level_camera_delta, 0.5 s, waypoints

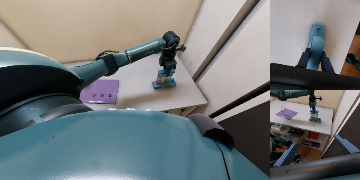R 407 187 -58, -31 58 75, 83 -22 51, 110. L 194 442 436, 17 98 4, 18 1 -98, 31. Base. Head 32 56. Camera 576, 0 83 57, 100 0 0

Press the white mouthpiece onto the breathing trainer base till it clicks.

R500500500 L499505500500501500513 B500500500 E499500
